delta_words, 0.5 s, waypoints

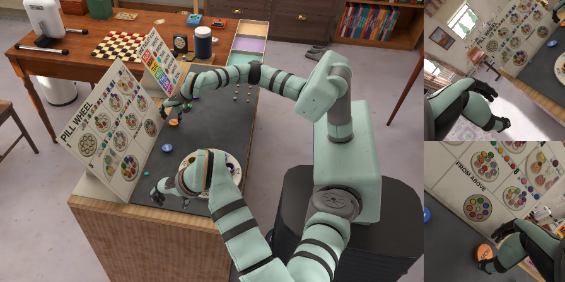R -147 836 936, 0 100 1, -94 0 35, 47, tips 12 9 104, 17 69 105, 3 69 105. L -89 672 445, 1 100 0, 96 0 -29, 45, tips 13 -11 105, 18 -69 106, 3 -68 105. Camera 881, 1 72 70, 100 -1 0

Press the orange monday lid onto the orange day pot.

R right 4 down 8 open 1t500500500i500500500m500500500 L right 0 tipaway 0 close 1t500501500i500500500m500500500
